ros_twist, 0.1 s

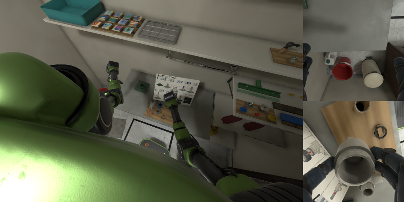R 529 60 169, -3 0 -100, -99 16 3, 50, tips 0 -34 145, 12 33 147, -12 33 147. L 441 592 199, 0 0 -100, -100 0 0, 126, tips 0 75 145, 12 -74 147, -12 -74 147. Base. Camera 90 29 1029, 41 21 -89, 45 -89 0

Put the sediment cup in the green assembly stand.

right_twist: {linear: {x: -0.001, y: -0.007, z: 0.001}, angular: {x: 0.00, y: 0.00, z: 0.00}}
right_gripper: {position: 0.035}
right_thumb: {thumb_x: 0.000, thumb_y: 0.000, thumb_z: 0.000}
right_index: {index_x: 0.000, index_y: 0.000, index_z: 0.000}
right_middle: {middle_x: 0.000, middle_y: 0.000, middle_z: 0.000}
left_twist: {linear: {x: -0.001, y: -0.008, z: 0.005}, angular: {x: 0.00, y: 0.00, z: 0.00}}
left_gripper: {position: 0.126}
left_thumb: {thumb_x: 0.000, thumb_y: 0.000, thumb_z: 0.000}
left_index: {index_x: 0.000, index_y: 0.000, index_z: 0.000}
left_middle: {middle_x: 0.000, middle_y: 0.000, middle_z: 0.000}
cmd_vel: {linear: {x: 0.027, y: 0.095}, angular: {z: 0.00}}
